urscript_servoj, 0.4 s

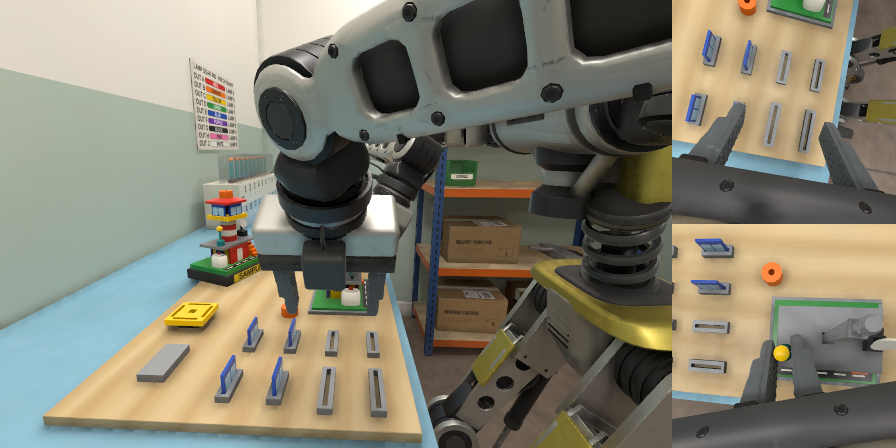R joints 84 16 -98 124 -130 87 94, 365 23 90, 48 14 -87, 29 -96 0, 14. L joints 100 75 -107 116 -66 63 -55, 379 230 123, 1 -50 -87, -100 -3 0, 72. Torso joints 378. Base. Camera 349 543 274, 8 -97 -22, -100 -8 0
servoj([1.4631, 0.2762, -1.7091, 2.1619, -2.2730, 1.5188, 1.6426]) # right
rq_move(222) # right
servoj([1.7511, 1.3003, -1.8722, 2.0166, -1.1560, 1.1067, -0.9615]) # left
rq_move(89) # left
set_torso([0.378])
set_base([0.000, 0.000, 0.0000])

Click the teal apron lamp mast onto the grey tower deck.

servoj([1.4542, 0.2796, -1.7195, 2.1615, -2.2880, 1.5129, 1.6446]) # right
rq_move(255) # right
set_base([0.000, 0.000, -0.0003])
